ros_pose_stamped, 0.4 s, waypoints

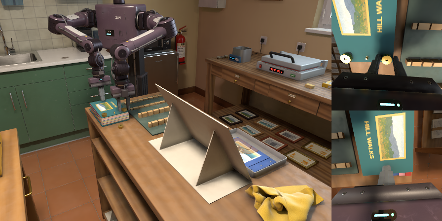R 467 83 69, 11 13 -99, 77 -64 0, 0. L 541 255 68, 0 0 -100, -72 69 0, 33. Base. Camera 1550 837 603, -85 -30 -43, -33 94 0
right_pose: {position: {x: 0.4670, y: 0.0830, z: 0.0692}, orientation: {x: -0.902, y: -0.422, z: -0.077, w: 0.036}}
right_gripper: {position: 0.0000}
left_pose: {position: {x: 0.5412, y: 0.2550, z: 0.0680}, orientation: {x: 0.394, y: -0.919, z: 0.001, w: 0.001}}
left_gripper: {position: 0.0326}
base: {forward: 0.0000, left: 0.0000, turn_left: 0.000}

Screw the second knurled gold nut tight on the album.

right_pose: {position: {x: 0.4669, y: 0.0837, z: 0.0689}, orientation: {x: -0.901, y: -0.426, z: -0.077, w: 0.037}}
left_pose: {position: {x: 0.5414, y: 0.2546, z: 0.0685}, orientation: {x: 0.772, y: -0.635, z: 0.001, w: 0.002}}
base: {forward: 0.0006, left: -0.0004, turn_left: 0.000}
